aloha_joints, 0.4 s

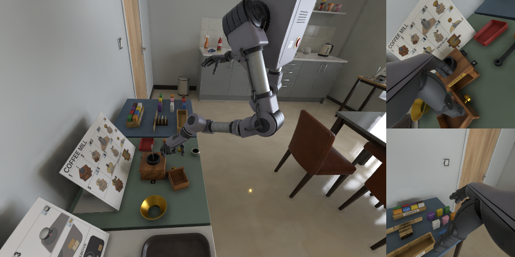R joints -11 8 138 23 -67 23, 441 -205 409, 29 49 -82, 96 -12 27, 96, tips 15 -12 123, 26 105 124, 5 106 125, -16 106 122, -40 102 103. L joints -38 4 103 -37 -48 66, 211 367 124, -7 7 -99, -72 -69 0, 78, tips 15 -1 125, 25 -94 126, 5 -94 125, -11 -40 66, -27 -38 59. Torso joints 686. Base. Camera -267 833 759, 50 -65 -57, -76 -65 6
[-0.661, 0.070, 1.803, -0.638, -0.842, 1.146, 0.82, 0.015, -0.001, 0.125, 0.025, -0.094, 0.126, 0.005, -0.094, 0.125, -0.011, -0.040, 0.066, -0.027, -0.038, 0.059, -0.197, 0.136, 2.403, 0.403, -1.167, 0.403, 1.00, 0.015, -0.012, 0.123, 0.026, 0.105, 0.124, 0.005, 0.106, 0.125, -0.016, 0.106, 0.122, -0.040, 0.102, 0.103, 0.686, 0.000, 0.000, 0.000]

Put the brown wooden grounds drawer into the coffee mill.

[-0.736, 0.139, 1.732, -0.676, -0.956, 1.524, 1.00, 0.016, 0.012, 0.124, 0.026, -0.105, 0.125, 0.005, -0.107, 0.125, -0.011, -0.040, 0.066, -0.027, -0.038, 0.059, -0.196, 0.134, 2.403, 0.401, -1.168, 0.401, 1.00, 0.015, -0.012, 0.123, 0.026, 0.105, 0.124, 0.005, 0.106, 0.125, -0.016, 0.106, 0.122, -0.040, 0.102, 0.103, 0.686, 0.000, 0.000, 0.000]
